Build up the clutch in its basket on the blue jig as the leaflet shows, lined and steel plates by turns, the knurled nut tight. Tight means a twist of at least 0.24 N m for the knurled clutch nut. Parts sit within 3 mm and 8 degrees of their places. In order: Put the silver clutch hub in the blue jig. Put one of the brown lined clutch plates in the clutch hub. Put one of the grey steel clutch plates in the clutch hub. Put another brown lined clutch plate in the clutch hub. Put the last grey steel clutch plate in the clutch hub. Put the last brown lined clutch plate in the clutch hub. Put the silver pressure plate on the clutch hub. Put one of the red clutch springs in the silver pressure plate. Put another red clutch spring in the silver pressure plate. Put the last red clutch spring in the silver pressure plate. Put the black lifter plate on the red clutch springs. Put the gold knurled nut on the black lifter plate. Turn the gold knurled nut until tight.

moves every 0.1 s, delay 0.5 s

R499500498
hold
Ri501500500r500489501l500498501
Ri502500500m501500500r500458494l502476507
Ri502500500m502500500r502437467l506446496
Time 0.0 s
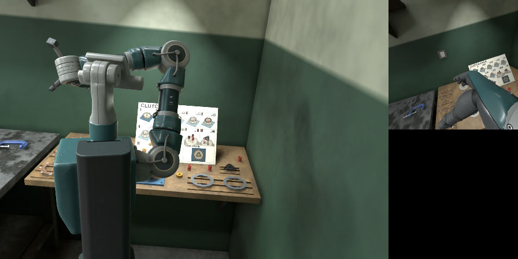C522 R393572516433560544548489587096t515488623i521606624m504606625r487607622l472604602e488539502

Rr503451448l507440468
Rl505463455
Rl501490466
hold
Rr500500498l500502495
R499498499r500501496l501501497
R499494499r500501496e500495500
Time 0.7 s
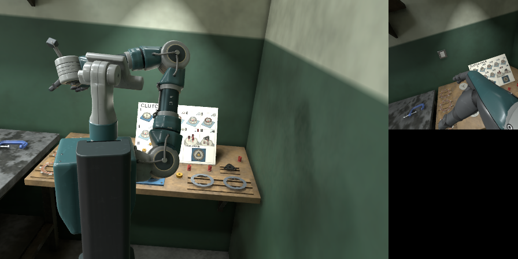C522 R393572516433560544548490587096t515488623i523605624m506606625r490540580l478540585e488539502

R499489498r500500498l500500499e500489500
R500484498r500500499e500483501
R499479498e500480501
R499474499e501478500
R499473498e501478499
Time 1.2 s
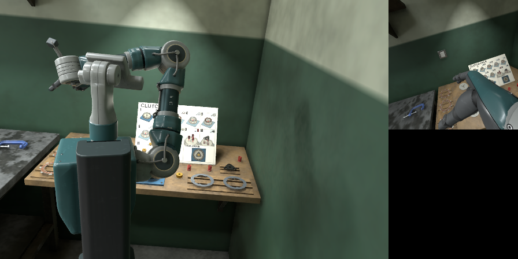C522 R393572516433560544548490587096t515488623i523606624m506606625r490540568l479539560e488538502

R499476498e501479500
R499479498e500479500
R499479499e500479500
R499480498e500479501
R499479498e500479501
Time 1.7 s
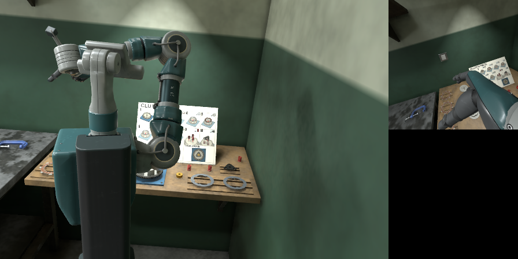C522 R393561516433560544548490587096t515488623i523606624m506606625r490540566l479539560e488528501

R499478498e500479500
R499478498e500479500
R500479498e500479501
R500478499e500478501
R499478499e500478500
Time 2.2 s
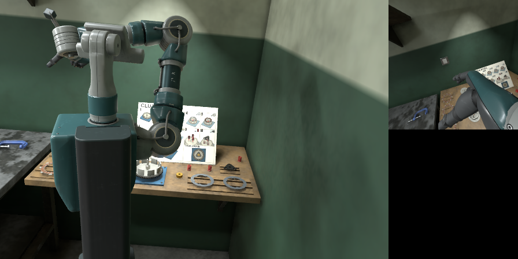C522 R393549516433560544548490587096t515488623i523606624m506606625r490540566l479539560e488517501

R499479498e500479500
R499480498e500479500
R499479498e500479501
R499479498e500479501
R499478498e500479500
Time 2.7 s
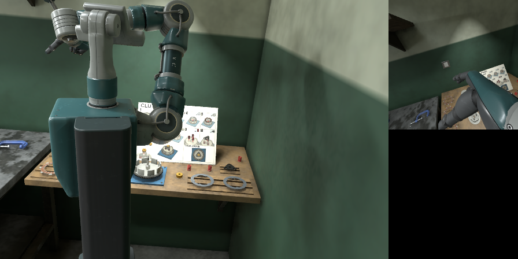C522 R393538516433560544548490587096t515488623i523606624m506606625r490540566l479539560e488505501

R499479498e500479500
R499481498e499479501
R499485498e499480502
R499491499e499487502
R499496499
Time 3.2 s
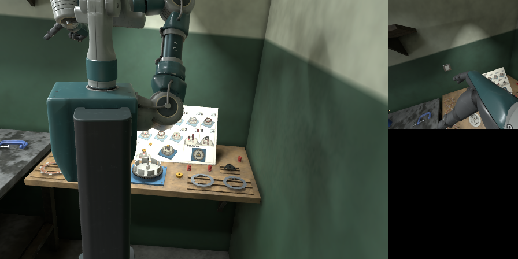C522 R393527516433560544548490587096t515488623i523606624m506606625r490540566l479539560e488494501

hold
hold
hold
hold
B500501499
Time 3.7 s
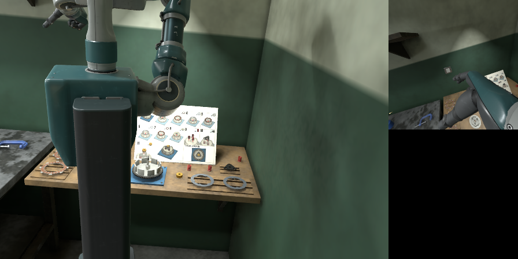C522 R393520516433560544548489587096t515488623i523606624m506606625r490540566l479539560e488486502

B501507495
B504518487
B506531477
B509542469
B511550463
B513555459
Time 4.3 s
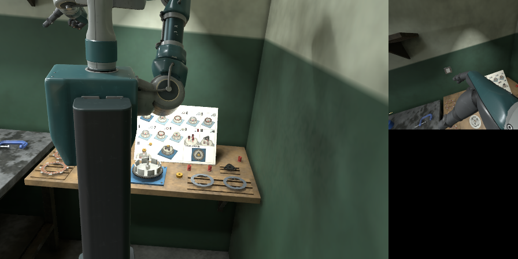C522 R393520516433560544548490587096t515488623i523606624m506606625r490540566l479539560e487486502

R501500499 B513558457
B513558457
B512554460
B510548464
B508540470
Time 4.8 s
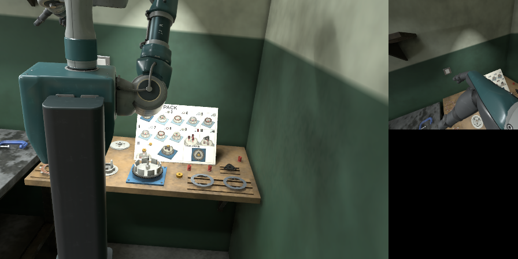C522 R382520520438560550556489582096t515488623i523606624m506606625r490540566l479539560e472486496

B506530477
B504518486
hold
hold
hold
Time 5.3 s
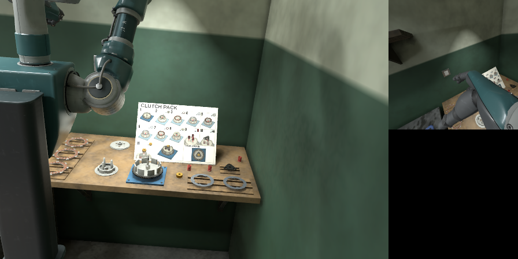C522 R367520528446560559567489573096t515488623i523606624m506606625r490540566l479539560e455487491

hold
hold
hold
hold
hold
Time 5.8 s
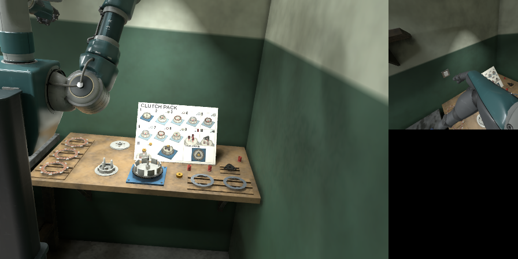C522 R365520530448560561570490571096t515488623i523606624m506606625r490540566l479539560e452486491

hold
R499500498
R497501499499499500500
R495505500498498500500
R493509501495497500500
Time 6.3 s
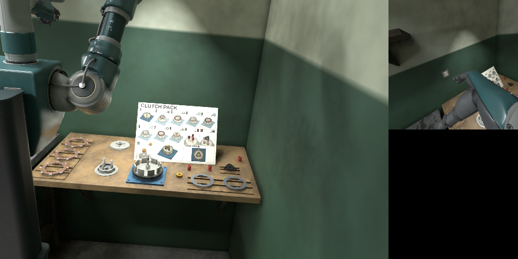C522 R364520531448560560570489571096t515488623i523606624m506606625r490540566l479539560e452486491

R491513502493495500500e501505508
R488516503491494500500e502507509
R486520503488492501500e502510512
R483524502486490502500e503513516
R481526502485488503500e503515518
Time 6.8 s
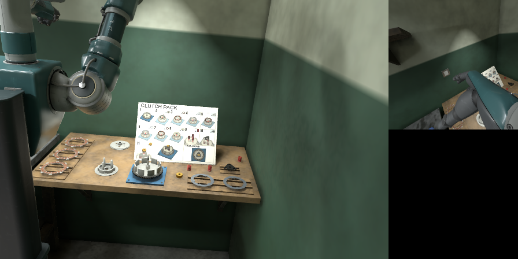C522 R364521531447561558569491572096t515488623i523606624m506606625r490540566l479539560e452488492

R479528501484487504500e503518520
R476528500482486506500e503521521
R474528496480485508500e504525523
R472526490479484511500e505529525
R473523480477486514500e505533526
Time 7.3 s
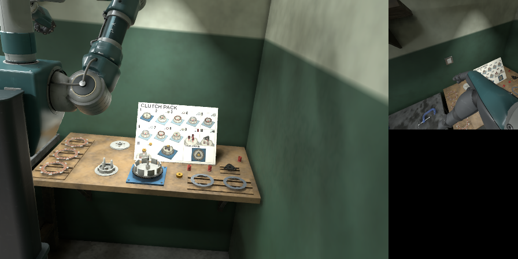C522 R357532532438570537558508581096t515488623i523606624m506606625r490540566l479539560e453493499

R475518471474488516500e505537526
R477512464472489517500
R479504462471491519500
R482497463469492520500
R485490466468493521500
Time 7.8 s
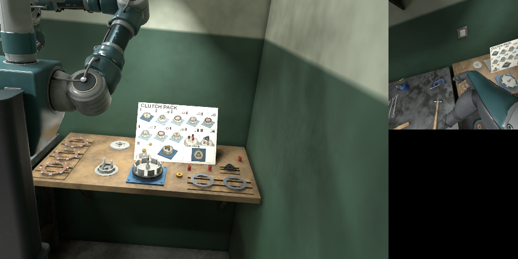C522 R344546529424564494531545584096t515488623i523606624m506606625r490540566l479539560e454506511

R489484471467494521500
R493478477465495522500
R497473485464496523500
R502470495463498523500
R508469505462500523500
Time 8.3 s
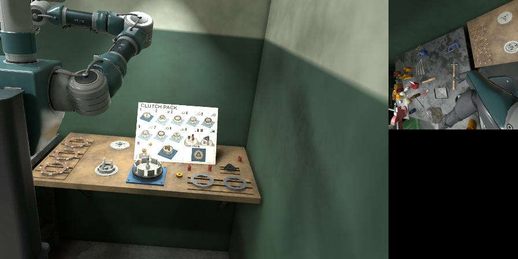C522 R333547510413523457497586552096t515488623i523606624m506606625r490540566l479539560e456528522

R513470515462502522500e506562497
R518474526461504522500e506562491
R522479535461505521500e505562487
R527487543460506520500e505562482
R530497549460507519500e505562478
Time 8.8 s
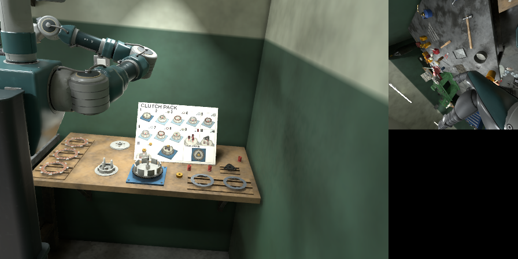C522 R331531503419459459458590492096t515488623i523606624m506606625r490540566l479539560e458558527

R533507554460509518500e504559473
R535518556461509516500e504556469
R537529555461509515500
R539539553461510514500
R539548549462510512500
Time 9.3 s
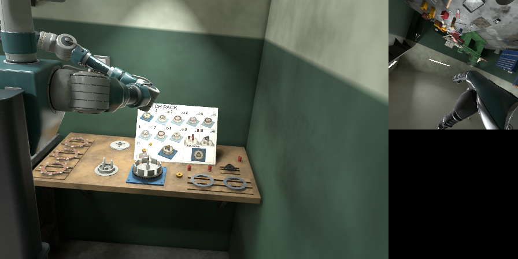C522 R346519526445418517426539446096t515488623i523606624m506606625r490540566l479539560e462587520

R539556543463510511500e504540458
R538563536464510510500e502538456
R536568528466509508500e502533456
R535570521467509507500e503527457
R533571514468509506500e503523457
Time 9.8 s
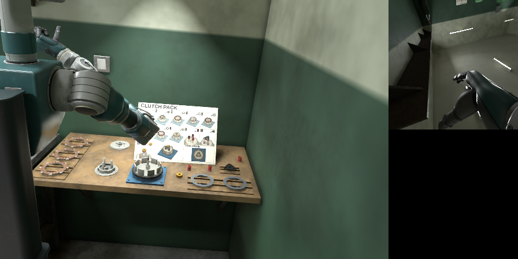C522 R365534554470437571414485451096t515488623i523606624m506606625r490540566l479539560e465612503

R531570506469508506500e503519459
R530571501470507506500e504516460
R530574498467507506500e505512463
R530577495463507508500e505508468
R527572492462506510500e505504475
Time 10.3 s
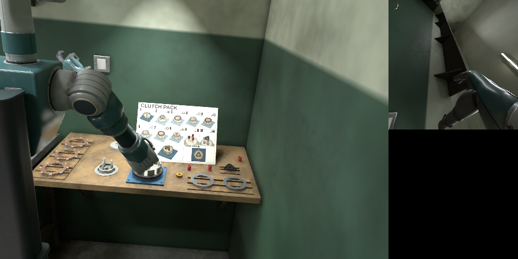C522 R388574572492494599414449490096t515488623i523606624m506606625r490540566l479539560e467628480

R523564488465506510500e505502480
R518554485469505508500e505501484
R515546483473504507500e505501487
R512538482477504507500e504500489
R510530483481504506500e504500490
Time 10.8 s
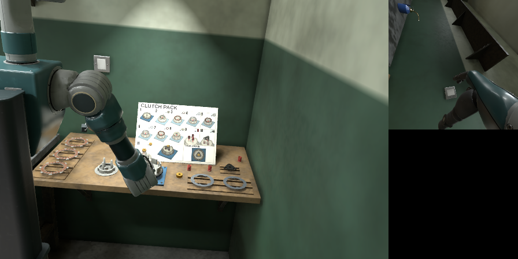C522 R403611571499547588422444529096t515488623i523606624m506606625r490540566l479539560e469633462

R508524485484503504500e503500493
R505518488488502503500e502500495
R503512491491501502500e502499496
R501505494
R500501497
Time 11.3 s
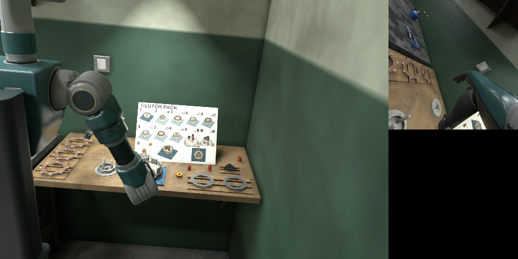C522 R411638562494583555434455560096t515488623i523606624m506606625r490540566l479539560e471634455

R499500499500500500500
hold
hold
R499499499
hold
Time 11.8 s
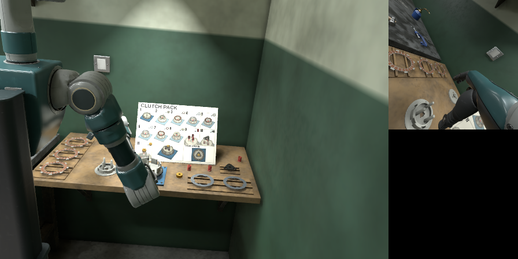C522 R414645556492591541437463568096t515488623i523606624m506606625r490540566l479539560e472634453

R498499498
R498499498
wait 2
R499502499495500499500t500502501i500498501m500498500
R499505501488500497500t500505501i500496501r500500499l500500499
R498510503481500496500t500501501i500498501r499500500l501500500
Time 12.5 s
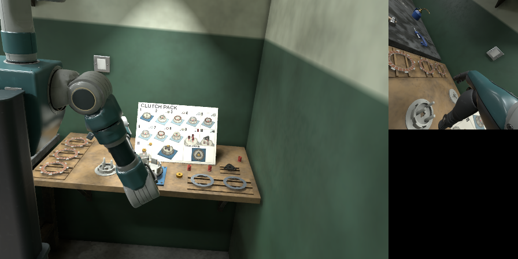C522 R413645556491591541437463568096t515488623i523606624m506606625r490540566l479539560e471634453

R498515505477500495500r499500500
R498524509478500495500t500499500r500500501
R499530515481500495500
R498529515488500497500
R499521512
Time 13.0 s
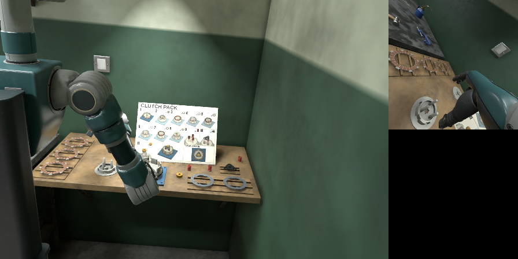C522 R413648557494596527436476573096t515491624i523602625m506604625r490540566l479539559e471633460

R499511505r500500499
hold
R499500499
hold
hold
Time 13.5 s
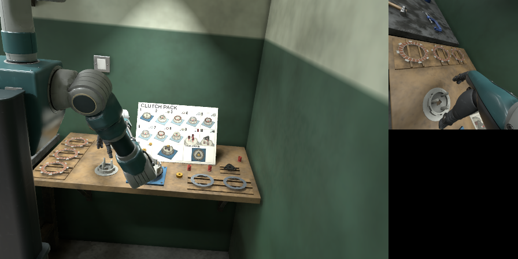C522 R413662562500600499436500576096t515490624i523603625m506604625r490540567l479539560e466631474

hold
R500510499500502500500
R500520499500503499500
R499526499500503499500
R499524499
R499523499
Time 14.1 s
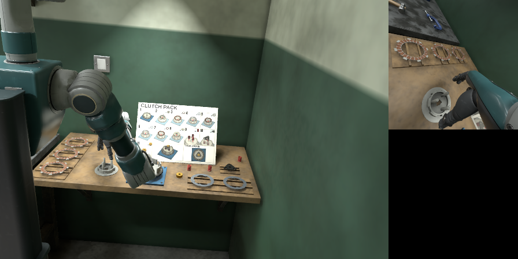C522 R413663563500600500436500577096t515490624i523603625m506604625r490540566l479539560e466631474

R499522499
R499521499
R499518499
R499510499
hold
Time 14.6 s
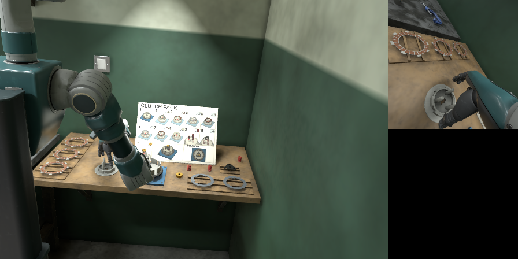C522 R414673563500600500439500579096t515490624i523603625m506604625r490540566l479539560e464633472

hold
Rt500505501i500498500m500497500
Rt500507501i500495500m500495500
Ri500495500m500495500
Rt500504500i501495500m500495500
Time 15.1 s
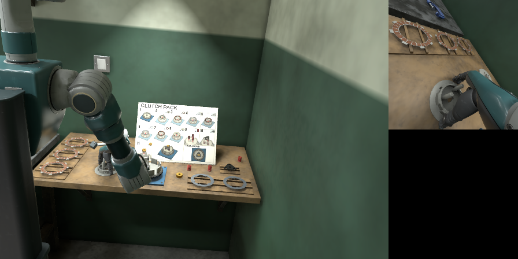C522 R413682563500600500438500579096t515490624i523603625m506604625r490540566l479539560e462633471

Rt500503500i501495500m500495500
Rt500501500i500495500m501495500
Rt499498500i500495500m501500500
Ri500495500
Ri500495500
Ri500495500
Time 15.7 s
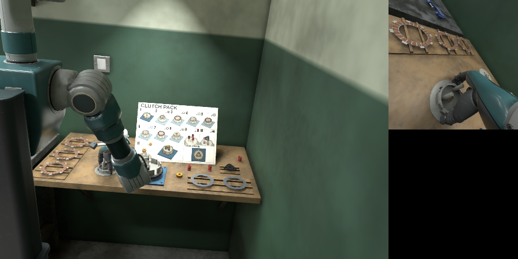C522 R413682563500600500439500579083t516498625i524594625m506597625r490540566l479539560e462633471

Rt500506501i500497500m500497500
Rt501521502i499491500m499489500r500501498l500500498
Rt501535500i499484500m499483499r500500497l500500497
Rt502538498i499482499m499481498r500500497
Ri499481499m500480498r500500497l501500497
Rt502537497i498478498m500488499r500500497
Rl501501498
R499497499r500500497l500500498
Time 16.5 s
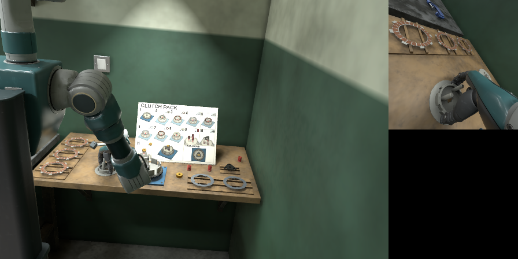C522 R413682563500600500439500579075t515500625i524588625m506591625r490540564l479539557e462633471

R499492499
R499482500t501536497r500501497l500500498
R499472500
R499468499
R499470499m501488499r499501498l500501499e501499505
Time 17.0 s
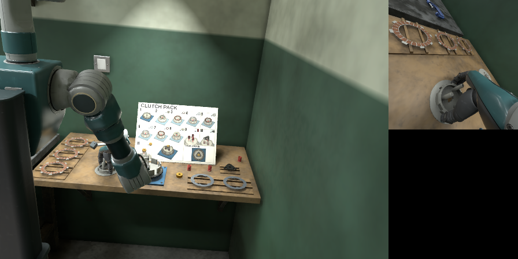C522 R413681563500600500439500579073t515500625i524588625m506589625r490541560l479540554e462633471

R499479499e499499504
R499490499e500499502
Rt503536497r500501499l500501499
R499499499
hold
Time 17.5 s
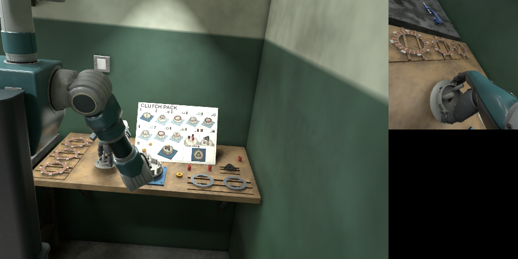C522 R414668563500600500439500579073t514501625i525588625m506590625r490542557l479540552e464632472

R499494497
R499485493500501500500t504536497i497477498
R504473489501502501500
R512463486503505501500
R525461486506510501500
R539466491509515502500
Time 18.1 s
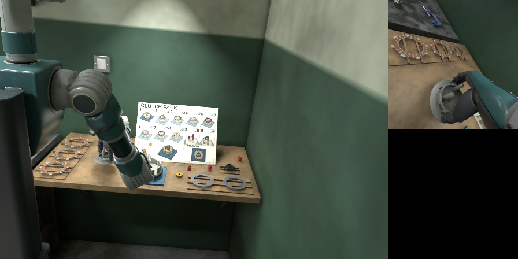C522 R414667563500600500438500579073t513501625i525588625m507590625r490543556l478542551e464632473

R550475496510519502500
R555482500507521501500
R556488502501522501500e509499484
R557493504495523501500
R553500504491522501500
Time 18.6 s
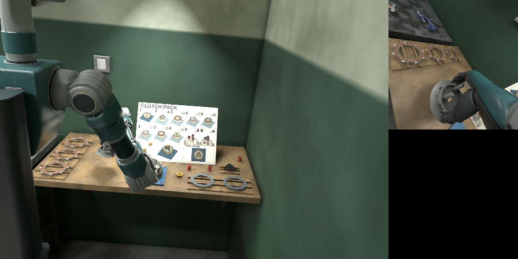C522 R423650557499600508450492586073t514501625i524588626m507590625r490543556l478542551e472631465

R548507504490519501500
R534514502491514500500t504536497
R517518500495507500500
R504515499
hold
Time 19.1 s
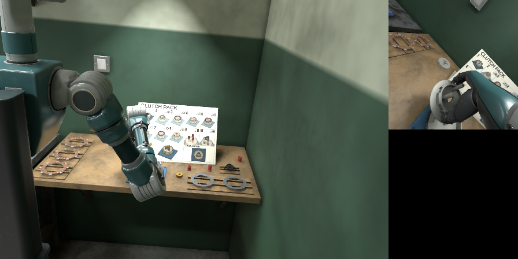C522 R450644558500599510483490598073t514501625i524588626m506590625r490543556l478542551e477630458

hold
hold
R499505499501501498500
R498510498502502496500
R498515497
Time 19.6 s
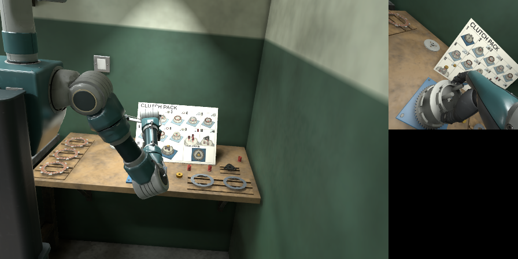C522 R463652559499600500500500600073t515501625i524588626m506589625r490543556l478542551e478630458

R498517498
R499522499
R499524499
R499522499
R499517499
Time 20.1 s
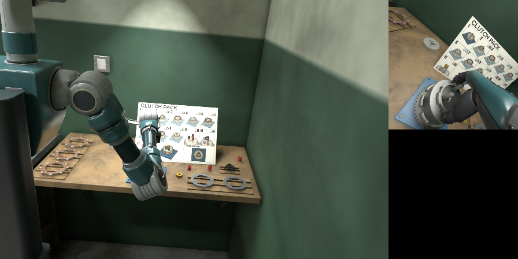C522 R463655559503600502501498600073t515501625i524588626m506589625r490543556l478542551e476631456

R498512499
R499510499
R498507498
hold
hold
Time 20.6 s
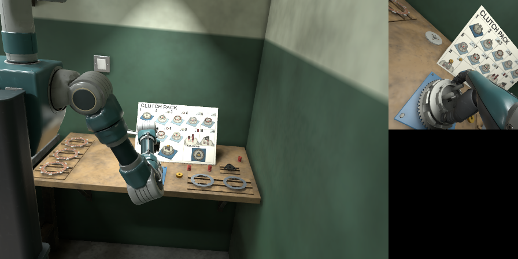C522 R463666558503600501501499600073t515501625i524588626m506589625r490543556l478542551e474633453

R498499499
Rt502527499i498483499m500491499
Rt501509501i499494500m500497500
Rt500499500i500501500m500501500
Ri500501500
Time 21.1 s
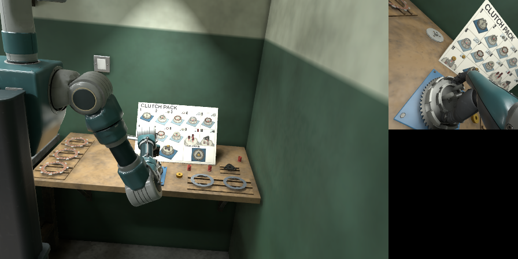C522 R463670558503600502502498600073t514501625i524588625m506590625r490543556l478542551e473633453

Rt501499500i500502500m500502500
R499500499t501498500i500502500m500503500
Rm500503500
Rt500500501i500502500
Ri500501500m500503500
hold
R500498499t500502500m500504500
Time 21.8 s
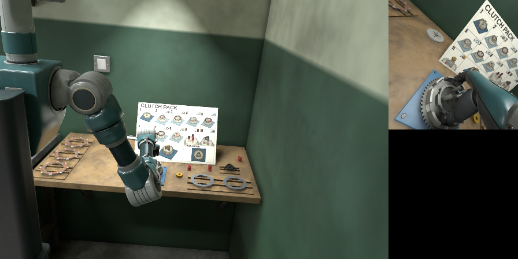C522 R462670558503600502501498600079t514497625i524592625m506592625r490543556l478542551e473633453

R500490500t500502499
R499479500
R499462499501501500500i500501500m500502500r500500501l500500501
R499451498504501499500t500498500i500504500m500503500r500499502
R499458494515500497500i500504500m500502500r500498506l501498505
R498473489526499494500t500498500r500499504l501499503
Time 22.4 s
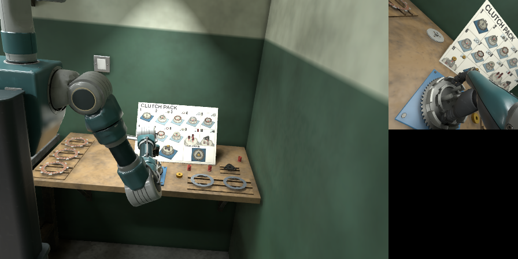C522 R463669558503600502501498600079t515499626i524593625m506595626r490543556l478542551e474633453

R498483485532499493500t501498500l501498505
R498487486532500493500r500500502l500499504
R498492490526500495500l500499504
R498495494519500496500r500500502
R499498497511499498500r500500502
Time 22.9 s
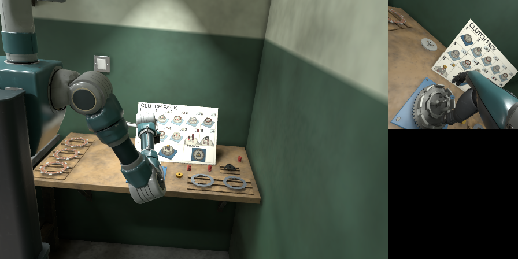C522 R462651558506599516502484599084t514498625i524597626m506598625r490541560l478540554e476632446

R499500498r500500502
R499500499501500500500r500500502
hold
Rr500499501
hold
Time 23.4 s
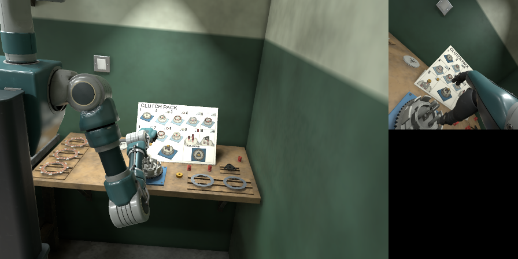C522 R462644554515581557497443582086t515496625i524597625m506598625r490541563l478539559e465635426

Rt500499499i498502500m500494499
Rt500497499i496505499m499472492
Rt500494499i493507499m499452471
Rt500493499i493506499m500457456
Rt500495499m501477464
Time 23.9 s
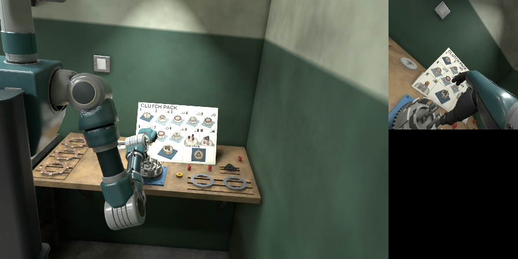C522 R462645554515580558497441581086t515496625i524597625m506598625r490540566l478539559e465635426

Rm501494482
Rm500498493
Rm500500495
R497500499500499499500t500502501i500492502
R485501499500493496500t500508501i500487501
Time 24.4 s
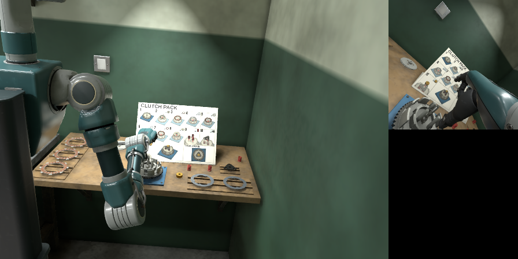C522 R462645554515580558497442581071t515489623i516605624m506545583r490540566l478539559e465635426

R470502498500486493500t500512501i500485497
R452504498500478490500t500513501i500489493
R440505498499472487500i500489485
R434506498498469486500i501489486
R433507498497468487500t500501497i501490491
